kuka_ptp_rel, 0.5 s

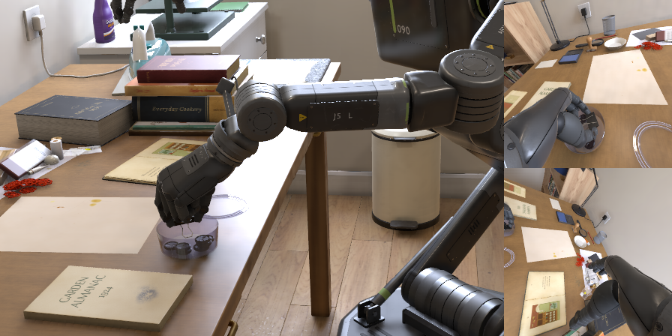R joints 103 49 -60 103 70 -98 47, 547 -236 1038, 0 0 -100, 100 0 0, 96, tips 15 -12 123, 21 106 124, 4 106 125, -13 107 122, -28 104 102. L joints 82 28 -70 59 80 -51 18, 703 124 792, -9 -35 -93, -97 25 0, 14, tips 15 -27 124, 15 -67 126, 7 -45 62, -10 -42 56, -22 -41 51. Torso joints 180. Camera 1223 1179 1306, -49 -80 -35, -84 54 -6

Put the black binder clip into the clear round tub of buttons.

L: PTP_REL {A1 -1.57, A2 -0.34, A3 0.05, A4 -0.86, A5 -0.55, A6 1.45, A7 -0.38}
L: GRIP(0.3)
